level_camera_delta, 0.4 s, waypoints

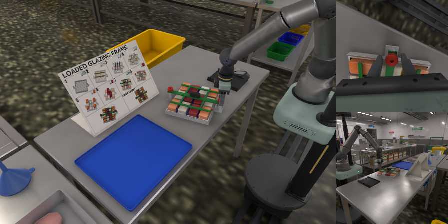R 246 684 880, 0 100 0, -16 0 -99, 42. Base. Camera 749, -1 65 76, 100 1 0

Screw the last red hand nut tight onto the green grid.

R500498500500499500501 B500500500
